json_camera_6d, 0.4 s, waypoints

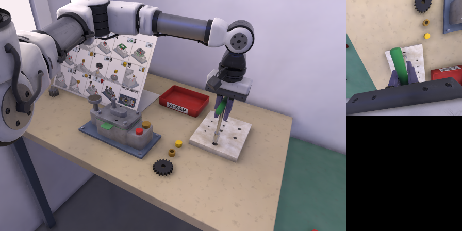R 141 -3 681, -7 81 58, -89 -31 33, 16. Base. Camera 517, 7 -81 -58
{"arm": {"position": [0.141, -0.003, 0.681], "rotation": [-0.445, 0.498, -0.744, -0.893, -0.309, 0.327], "gripper": 0.016}, "base": [0.000, 0.000, 0.000]}

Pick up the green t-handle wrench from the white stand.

{"arm": {"position": [0.134, -0.038, 0.659], "rotation": [-0.445, 0.498, -0.744, -0.893, -0.309, 0.327], "gripper": 0.000}, "base": [0.000, 0.000, 0.000]}
